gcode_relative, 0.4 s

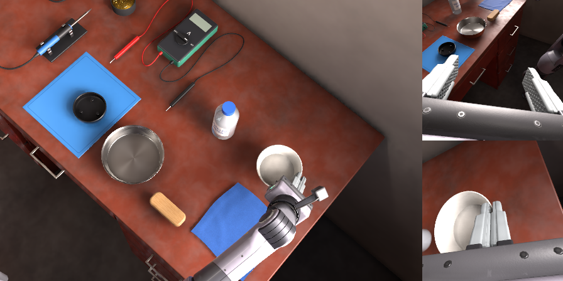R 353 -729 76, 64 -44 -64, -70 -67 -24, 4. L 425 88 255, -18 -87 -46, -92 31 -22, 94. Camera 40 -419 1238, 34 -9 -94, -6 -100 7

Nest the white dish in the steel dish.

T1 G91 G1 X3.4 Y9.9 Z15.5 A0.0 B0.0 C0.0 S0.5
